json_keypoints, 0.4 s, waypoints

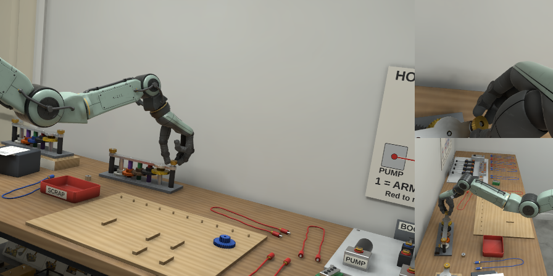R 854 -210 108, 0 0 -100, 83 -55 0, 18, tips 19 37 149, 31 74 150, 8 75 150, -14 48 79. Base. Camera -389 -1023 439, 86 48 -17, 50 -86 12
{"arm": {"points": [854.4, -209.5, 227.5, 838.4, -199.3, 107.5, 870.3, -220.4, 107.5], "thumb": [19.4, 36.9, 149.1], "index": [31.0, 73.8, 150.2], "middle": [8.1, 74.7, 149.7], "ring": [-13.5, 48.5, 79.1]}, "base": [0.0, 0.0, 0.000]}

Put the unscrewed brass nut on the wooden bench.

{"arm": {"points": [854.2, -211.1, 227.3, 843.2, -209.9, 107.3, 865.5, -212.1, 107.3], "thumb": [20.3, 52.2, 145.2], "index": [30.0, 67.1, 148.2], "middle": [8.1, 68.7, 147.9], "ring": [-13.5, 48.5, 73.8]}}
